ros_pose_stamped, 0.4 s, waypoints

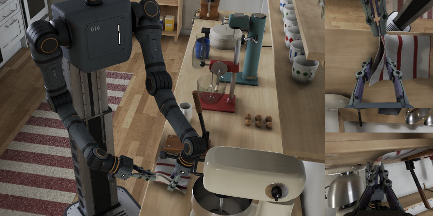R 444 -5 954, 41 77 -48, -82 54 17, 3. L 502 57 935, -31 -18 -93, -72 68 11, 37. Camera 1395 -634 2078, -67 48 -57, 57 82 1
right_pose: {position: {x: 0.4441, y: -0.0050, z: 0.9537}, orientation: {x: -0.370, y: 0.778, z: 0.304, w: 0.407}}
right_gripper: {position: 0.0026}
left_pose: {position: {x: 0.5017, y: 0.0575, z: 0.9352}, orientation: {x: 0.397, y: -0.900, z: 0.019, w: 0.181}}
left_gripper: {position: 0.0370}

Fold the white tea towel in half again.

right_pose: {position: {x: 0.4444, y: -0.0051, z: 0.9536}, orientation: {x: -0.370, y: 0.777, z: 0.304, w: 0.408}}
right_gripper: {position: 0.0043}
left_pose: {position: {x: 0.4997, y: 0.0602, z: 0.9412}, orientation: {x: 0.396, y: -0.900, z: 0.025, w: 0.177}}
left_gripper: {position: 0.0188}
